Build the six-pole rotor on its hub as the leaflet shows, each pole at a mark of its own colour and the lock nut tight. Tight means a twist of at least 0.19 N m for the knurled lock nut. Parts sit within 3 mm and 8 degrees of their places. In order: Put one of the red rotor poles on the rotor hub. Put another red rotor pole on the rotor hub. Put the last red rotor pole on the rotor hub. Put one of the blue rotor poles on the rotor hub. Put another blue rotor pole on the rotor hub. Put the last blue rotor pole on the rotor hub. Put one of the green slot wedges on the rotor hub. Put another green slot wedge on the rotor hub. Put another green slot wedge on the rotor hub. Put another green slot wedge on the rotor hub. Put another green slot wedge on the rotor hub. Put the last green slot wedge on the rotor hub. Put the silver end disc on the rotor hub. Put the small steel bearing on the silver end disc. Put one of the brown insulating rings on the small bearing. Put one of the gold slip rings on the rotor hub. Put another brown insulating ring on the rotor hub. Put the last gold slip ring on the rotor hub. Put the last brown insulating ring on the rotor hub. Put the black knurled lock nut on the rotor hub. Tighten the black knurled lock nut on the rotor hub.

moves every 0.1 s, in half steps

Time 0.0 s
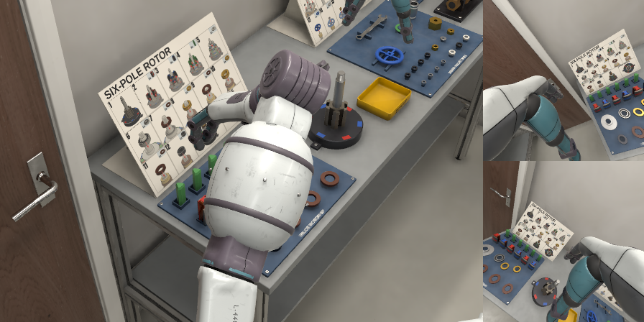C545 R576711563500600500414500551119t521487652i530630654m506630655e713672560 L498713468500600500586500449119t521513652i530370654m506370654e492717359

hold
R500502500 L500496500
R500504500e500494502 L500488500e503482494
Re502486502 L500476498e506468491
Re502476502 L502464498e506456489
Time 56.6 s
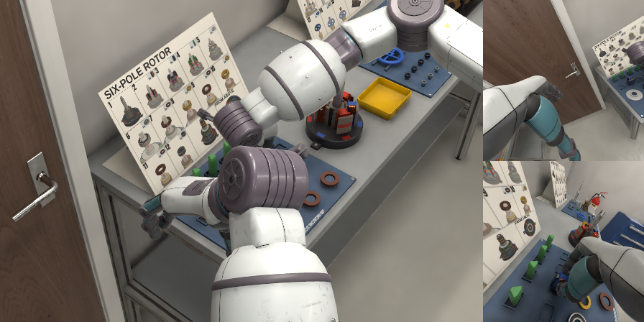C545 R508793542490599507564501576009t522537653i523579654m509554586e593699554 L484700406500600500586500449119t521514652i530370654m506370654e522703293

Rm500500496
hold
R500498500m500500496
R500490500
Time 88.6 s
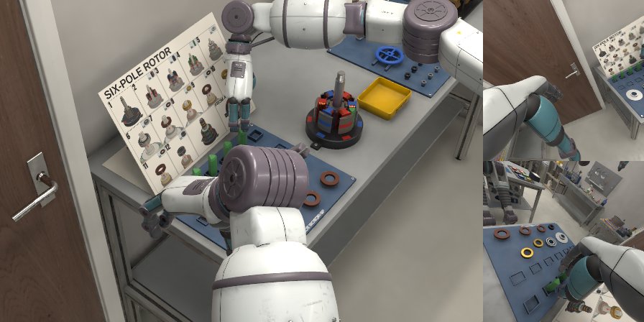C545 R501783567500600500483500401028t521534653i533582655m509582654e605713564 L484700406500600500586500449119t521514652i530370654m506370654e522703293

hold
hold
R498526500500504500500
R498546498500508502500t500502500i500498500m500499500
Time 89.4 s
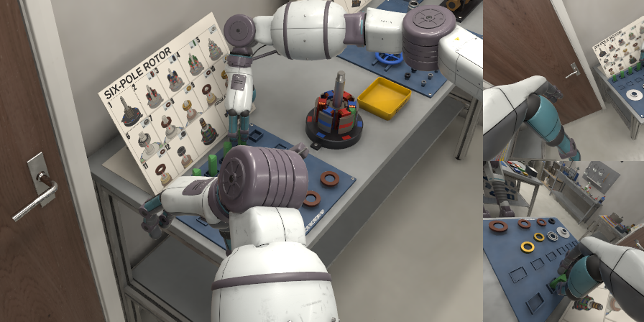C545 R500792566500600500480500402016t522540653i533575655m509577654e606719564 L484700406500600500586500449119t521514652i530370654m506370654e522703293

Rt500504500i500494500m500495500
Rt500499500i500499500m500495500
Rt500501499i500498499m501500500
Rt501507498i500495498m500499499
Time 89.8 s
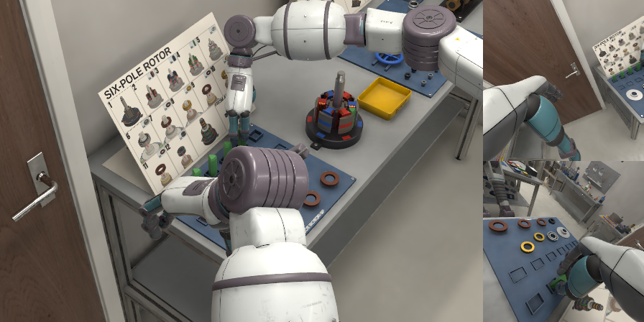C545 R500793566500600500480500402013t521540653i534573655m509573654e606719564 L484700406500600500586500449119t521514652i530370654m506370654e522703293

Rt501513497i499493498m500497498
Rt502515496i499492498m499495498
Ri498491497
R500496500i498489497m500496499
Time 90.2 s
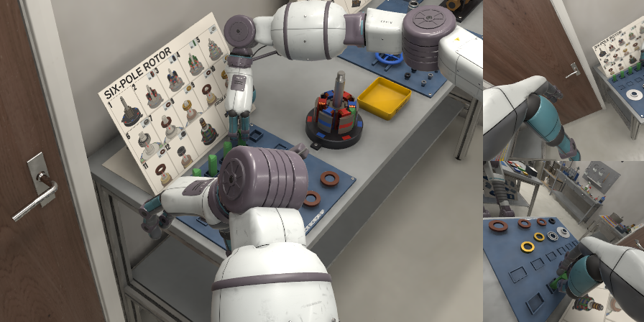C545 R500793566500600500480500402006t521545652i534572655m508570653e606719564 L484700406500600500586500449119t521514652i530370654m506370654e522703293

R500488500t501506498i498492497m500498499
R500470500e502478502
R500446500e506464503
R500416498500502500500t502508498i499494498
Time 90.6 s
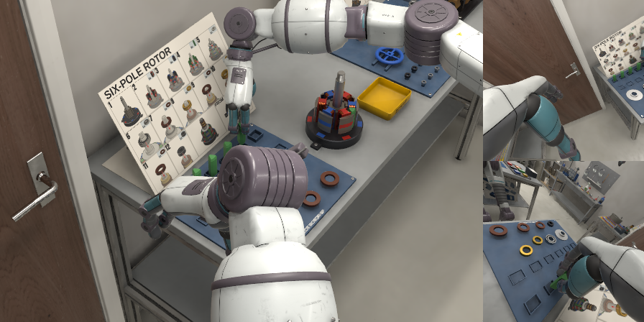C545 R500785566499600500480500402006t521544652i534571655m508570653e606715565 L484700406500600500586500449119t521514652i530370654m506370654e522702293

R503390496500508500500
R520384499500516498500e547442524
R551392508500528498500e591438541
R581416515500542500500t502508498i498493498e635446555
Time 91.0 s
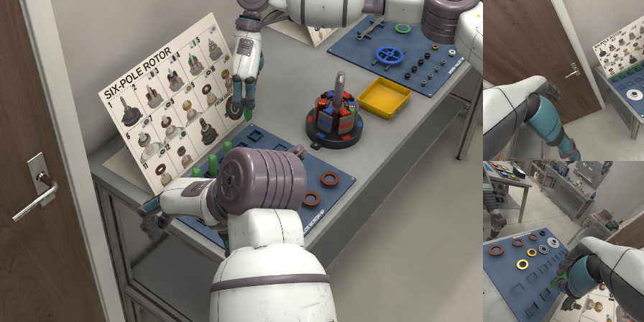C545 R506764567501600501466501406006t521544652i535571655m509570653e616704569 L484701406500600500586500449119t521514652i530370654m506370654e522703293

R600440518498554502500t502510497i498492497m500498499e663464557
R613464518498560502500t502511497i498491497m500497499e681474548
R623480518498560502500e685486536
R627486519498556502500t502512497m500496499e685490522
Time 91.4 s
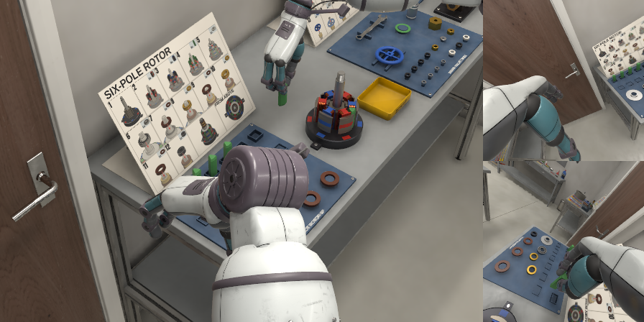C545 R529756571500600501432501427006t521545652i535571655m509570653e649698579 L484700406500600500586500449119t521514652i530370654m506370654e522703293

R629490519498550500500
R625494518498550500500
R617500517498556500500
R601516514498548500500
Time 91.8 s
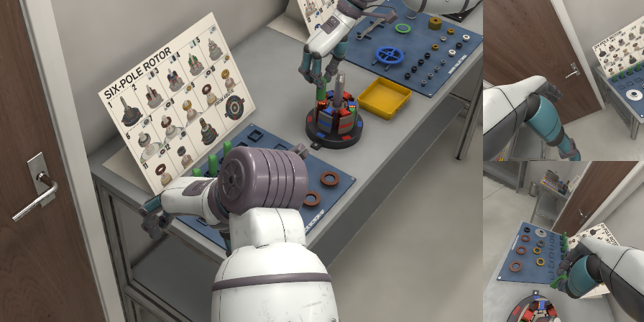C545 R553756575500600501410500456006t521545653i535571655m509570653e683699580 L484700406500600500586500449119t521514652i530370654m506370654e522702293

R581536513498528500500
R555554511
R529560511e531514495
R511550508t502507498i498493498m500498499
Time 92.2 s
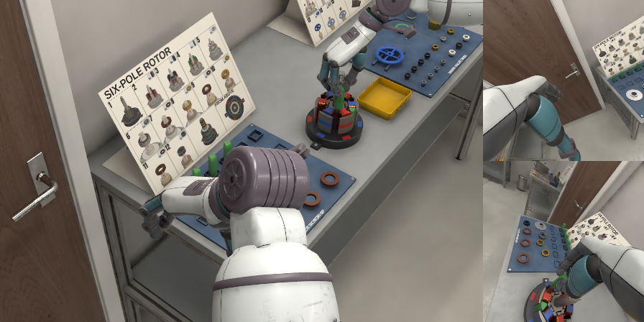C545 R563766577500600500407500463006t521545653i535571655m509570653e697704578 L484700406500600500586500449119t521514652i530370654m506370654e522702293

hold
R502506500t502508497i498492497m500497498
hold
Rt502507498i498493498m500498499
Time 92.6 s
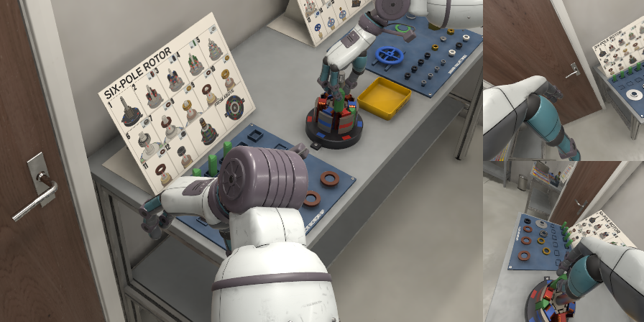C545 R563768577500600500407500463006t522544653i534571655m509569653e697704578 L484700406500600500586500449119t521514652i530370654m506370654e522702293

Rt502508498
R498504500500502502500m500499500
R498508498498504502500
R498512498498504502500
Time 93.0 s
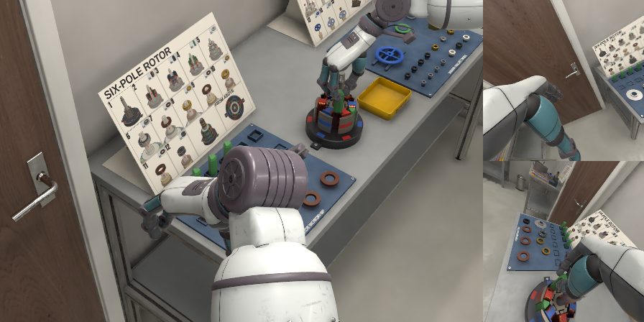C545 R563769577500600499407499464006t522544653i534571655m509570653e698705578 L484700406500600500586500449119t521514652i530370654m506370654e522702293

R498512500498502502500
R498514500
R500512502
R498512500
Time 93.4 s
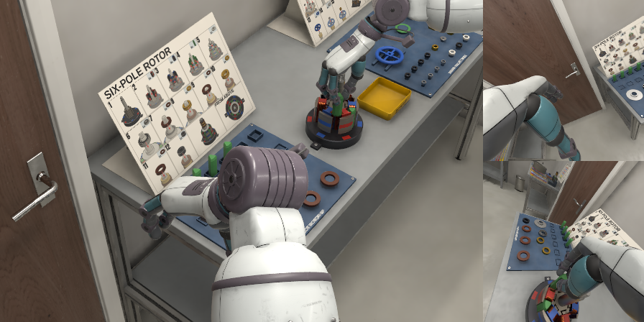C545 R563771577499600498406499465006t522544653i534571655m509570653e697705578 L484700406500600500586500449119t521514652i530370654m506370654e522702293

R498512502
R498510500
R500506500
hold
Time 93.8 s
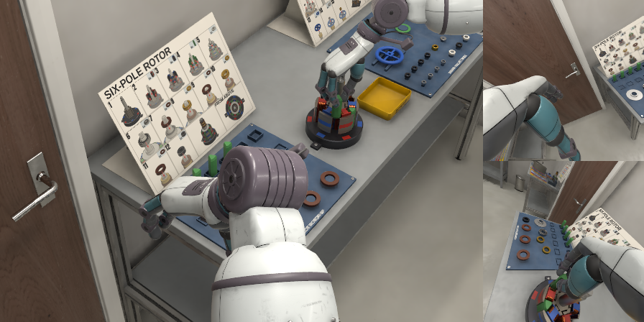C545 R562773577499600498406498465006t522544653i534571655m509570653e697706578 L484700406500600500586500449119t521514652i530370654m506370654e522702293

hold
hold
R500518500
R500536500t501506499i499494498
R500542500t500502500i500498500m500499500
